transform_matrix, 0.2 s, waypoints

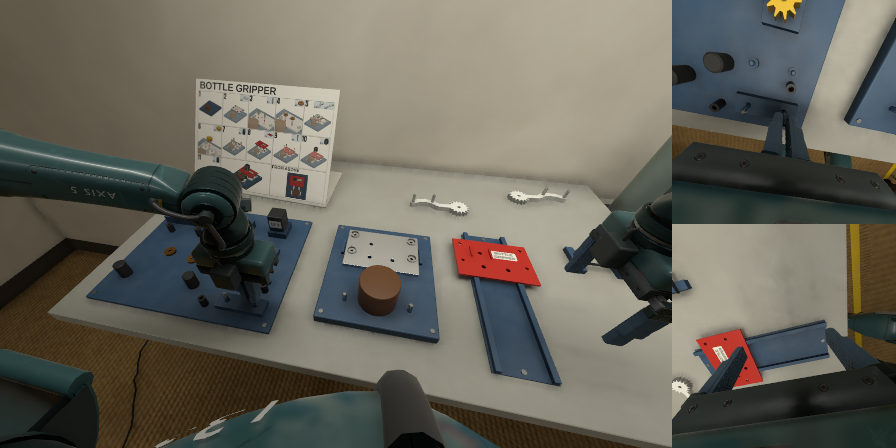R 401 -309 937, 0 0 -100, -100 0 0, 110. L 336 218 877, 0 -1 -100, 1 -100 1, 6. Base. Head 12 42. Camera 111 17 1277, 73 15 -67, 21 -98 0
right matrix: -0.002 -1.000 0.000 0.401 -1.000 0.002 -0.002 -0.309 0.002 0.000 -1.000 0.937; gripper: 0.110
left matrix: 1.000 0.009 0.002 0.336 0.009 -1.000 -0.006 0.218 0.002 0.006 -1.000 0.877; gripper: 0.006
base: 0.000 0.000 0.000
head: 0.209 0.733

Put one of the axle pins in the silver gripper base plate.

right matrix: -0.002 -1.000 0.000 0.400 -1.000 0.002 -0.002 -0.310 0.002 0.000 -1.000 0.937
left matrix: 1.000 0.008 0.001 0.345 0.008 -1.000 -0.002 0.206 0.001 0.002 -1.000 0.901; gripper: 0.000
